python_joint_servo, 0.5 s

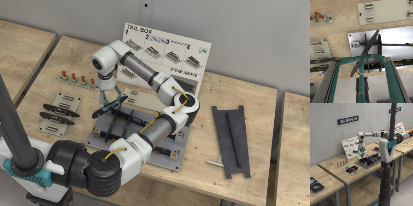R joints 79 31 -81 98 -99 96 13, 475 -42 134, -2 -2 -100, -60 -80 3, 9, tips 0 -4 199, 12 8 199, -11 8 199. Torso joints 478. Base. Camera -379 -410 1446, 57 11 -81, 27 -96 6
arm.servo_j([1.378, 0.533, -1.418, 1.704, -1.730, 1.674, 0.221])
arm.gripper.move(0.009)
arm.move_thumb(0.000, -0.004, 0.199)
arm.move_index(0.012, 0.008, 0.199)
arm.move_middle(-0.011, 0.008, 0.199)
torso.move(0.478)
base.move(0.000, 0.000, 0.000)

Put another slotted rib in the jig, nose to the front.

arm.servo_j([1.378, 0.866, -1.433, 1.921, -1.720, 1.656, -0.432])
arm.gripper.move(0.000)
arm.move_thumb(0.000, 0.006, 0.195)
arm.move_index(0.009, 0.000, 0.197)
arm.move_middle(-0.008, 0.000, 0.197)
